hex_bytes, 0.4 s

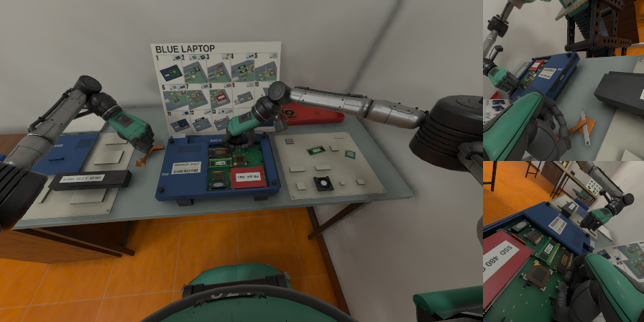R -7 440 379, -7 100 -4, -99 -8 -9, 10, tips 18 29 106, 18 65 107, 7 43 73, -10 40 64, -22 40 58. L -323 451 370, 8 100 -4, -89 9 44, 0, tips 18 -39 106, 19 -51 108, 7 -44 68, -10 -41 60, -22 -41 55. Base. Head -6 46. Camera 453, 1 80 60, 100 -1 0

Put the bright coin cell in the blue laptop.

80A815793800800800E2D80080080080080080080080080080080080080A7F2809800800800800800800FFF800800800800800800800800800800800800800800800800800800800800
